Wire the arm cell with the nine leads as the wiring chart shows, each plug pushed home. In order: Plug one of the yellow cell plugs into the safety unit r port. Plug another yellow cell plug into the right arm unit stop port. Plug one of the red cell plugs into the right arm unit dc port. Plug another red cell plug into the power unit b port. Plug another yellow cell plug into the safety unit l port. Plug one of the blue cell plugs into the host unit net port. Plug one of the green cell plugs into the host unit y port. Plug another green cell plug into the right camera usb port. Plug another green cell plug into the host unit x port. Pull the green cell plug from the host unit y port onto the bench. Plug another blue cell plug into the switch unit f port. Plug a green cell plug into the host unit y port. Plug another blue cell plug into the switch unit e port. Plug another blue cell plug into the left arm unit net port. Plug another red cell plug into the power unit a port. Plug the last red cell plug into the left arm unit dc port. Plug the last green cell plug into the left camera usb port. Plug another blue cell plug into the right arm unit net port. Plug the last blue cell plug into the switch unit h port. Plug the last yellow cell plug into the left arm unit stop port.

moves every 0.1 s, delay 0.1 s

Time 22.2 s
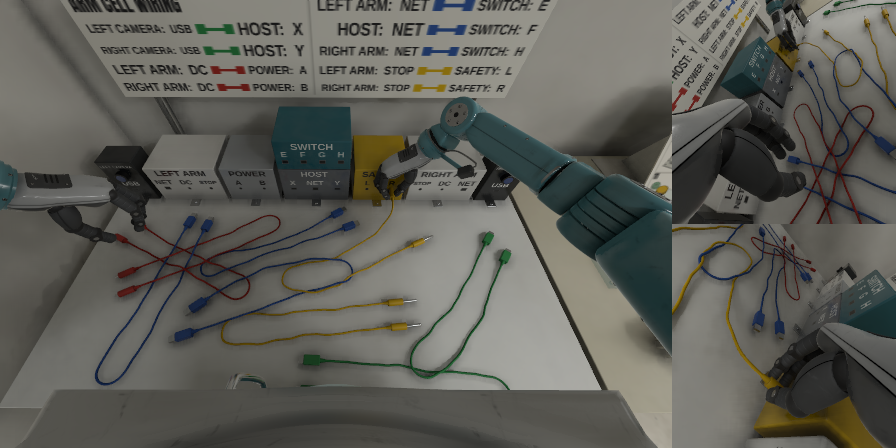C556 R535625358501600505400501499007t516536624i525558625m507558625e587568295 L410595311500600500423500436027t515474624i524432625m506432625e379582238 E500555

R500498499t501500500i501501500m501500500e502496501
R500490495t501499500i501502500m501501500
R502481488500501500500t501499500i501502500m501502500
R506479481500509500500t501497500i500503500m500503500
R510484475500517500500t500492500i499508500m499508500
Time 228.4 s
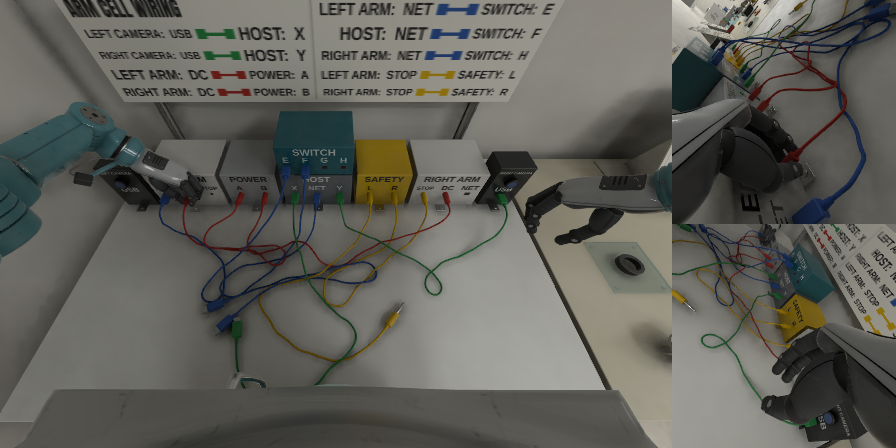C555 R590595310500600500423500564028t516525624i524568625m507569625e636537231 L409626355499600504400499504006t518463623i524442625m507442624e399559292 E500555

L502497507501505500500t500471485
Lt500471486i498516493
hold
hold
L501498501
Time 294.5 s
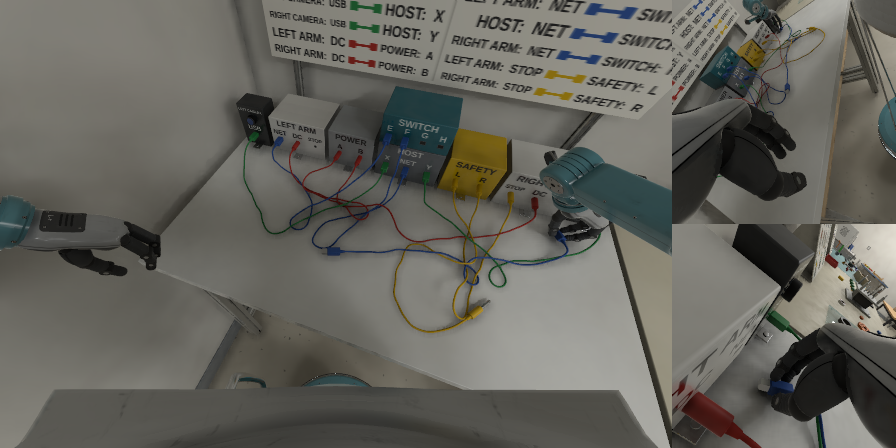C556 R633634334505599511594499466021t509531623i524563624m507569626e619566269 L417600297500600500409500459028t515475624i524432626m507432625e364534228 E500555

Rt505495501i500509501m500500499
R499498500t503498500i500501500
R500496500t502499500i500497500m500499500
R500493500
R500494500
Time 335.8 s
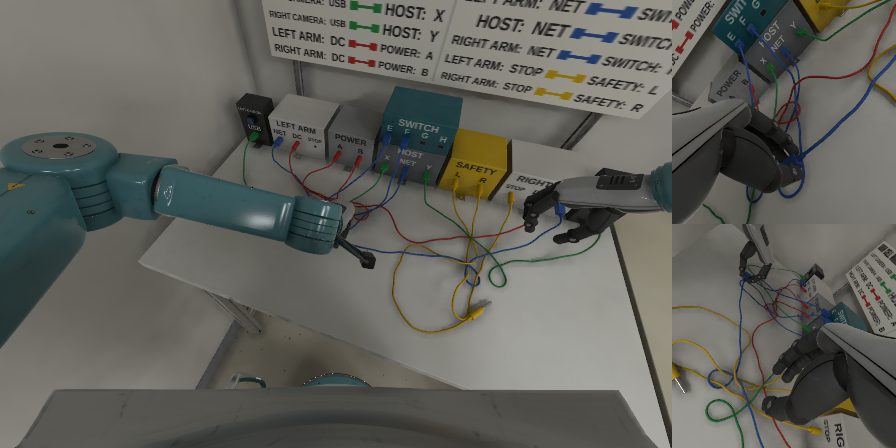C556 R590595310500600500424500565028t515525624i524568625m506569625e636534231 L502621324495600502463500407010t515466624i524441626m507440625e423556303 E500555

L499483501499532500500e479474498
L499483501500533500500e482472498
L499484501499533499500e487471498
L498484502499532500500
L498483503499531500500
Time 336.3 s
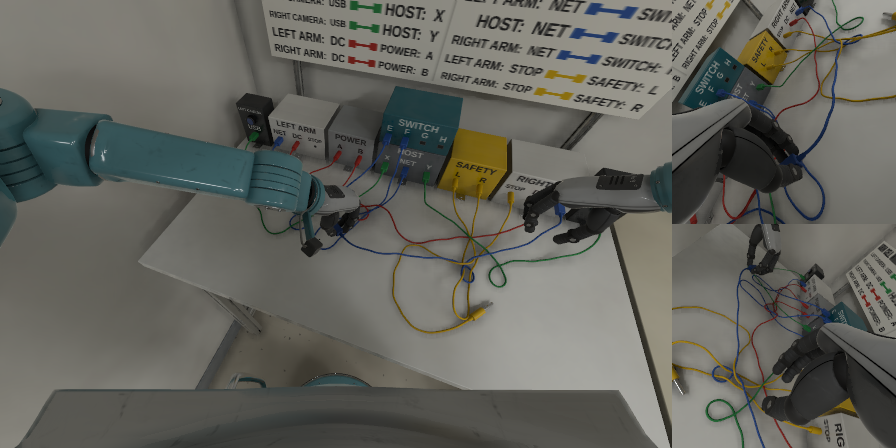C556 R590595310500600500424500565028t515525624i524568625m506569625e636534231 L501612324497600504414499450010t515466624i524441626m507440625e413539302 E500555

L498482503499530500500
L498481505500528499500
L497481506500525499500
L498483507499517500500
L499487508
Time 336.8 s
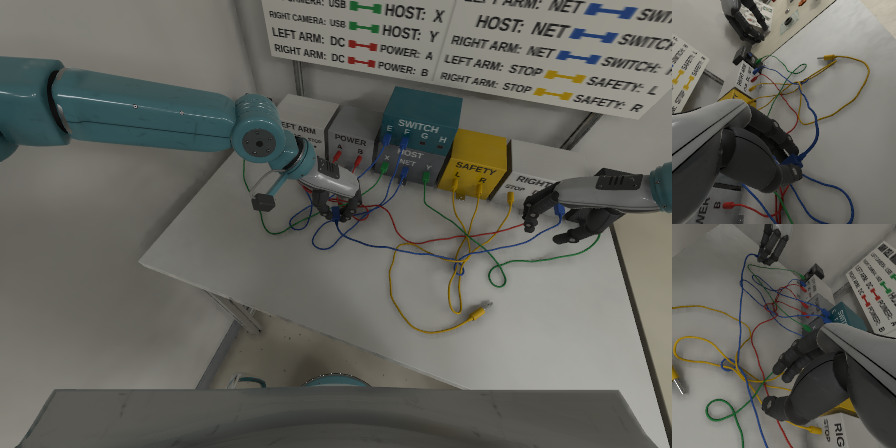C556 R590595310500600500424500565028t515525624i524568625m506569625e636534231 L500603326500600505400500494010t515466624i524441626m507440625e412533301 E500555

L500492506500502500500
hold
hold
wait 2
L500500500 B501499499
B505496490
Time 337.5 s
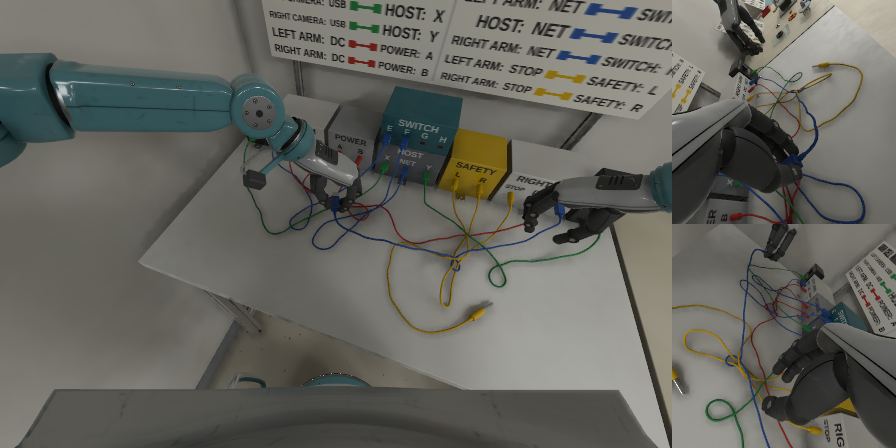C556 R590595310500600500424500565028t515525624i524568625m506569625e636534231 L500599328500600505400500500010t515466624i524441626m507440625e412534302 E500555

B512489475
B521480459
B527473446
B531469438
B531469435
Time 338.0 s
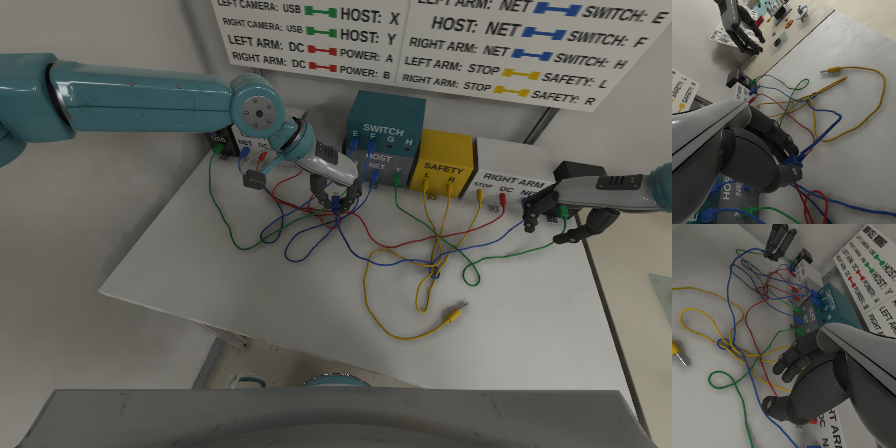C556 R590595310500600500424500565028t515525624i524568625m506569625e636534231 L500599328500600505400500500010t515466624i524441626m507440625e412534302 E500555

B529471438
B525475447
B520481460
B512489477
hold
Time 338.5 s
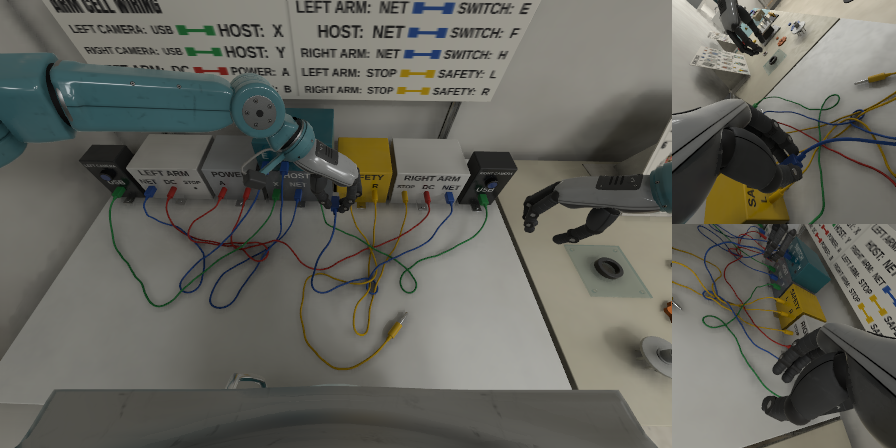C556 R590595310500600500424500565028t515525624i524568625m506569625e635534231 L500599328500600504400500500010t515466624i524441626m507440625e412534301 E500555

hold
hold
hold
hold
hold
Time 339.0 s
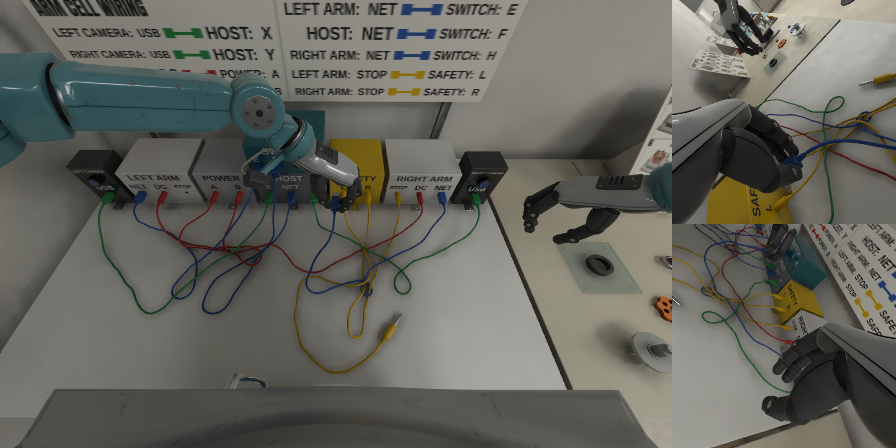C556 R590595310500600500424500565028t515525624i524568625m506569625e636534231 L500599329500600505400500500010t515466624i524441626m507440625e412534302 E500555

hold
L494500506
L488501513
L482501521
L478502525
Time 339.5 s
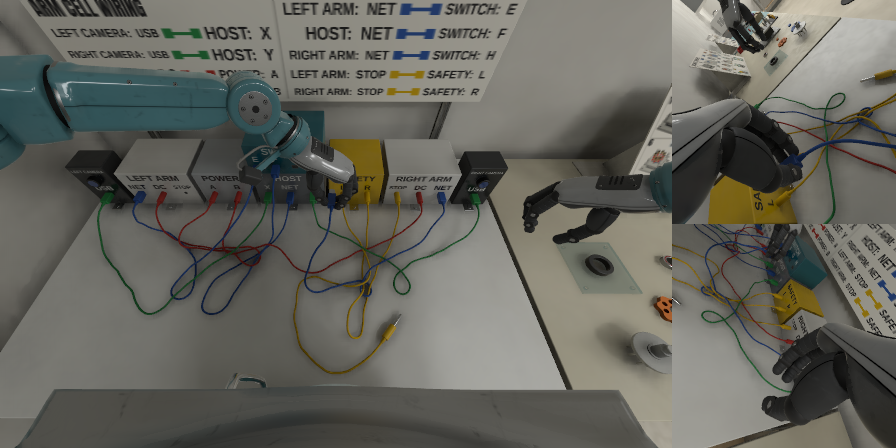C556 R590595310500600500424500565028t515525624i524568625m506569625e636534231 L498599331500600505400500500010t515466624i524441626m507440625e411535301 E500555

L479503528t505473489i497515494
L483505528
L490506525
L496505519
L499504510
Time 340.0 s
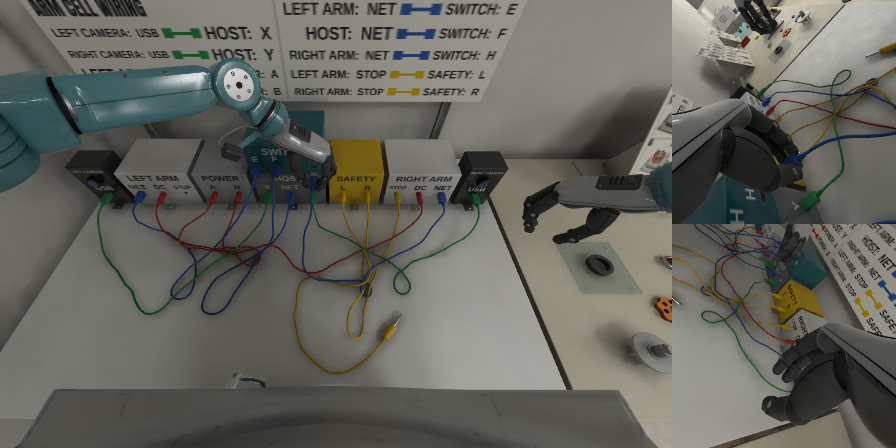C556 R590595310500600500424500565028t515525624i524568625m506569625e636534231 L488601345500600504400500500010t515466625i523441626m507440625e411541301 E500555

hold
hold
hold
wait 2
L500499500
Le500496500
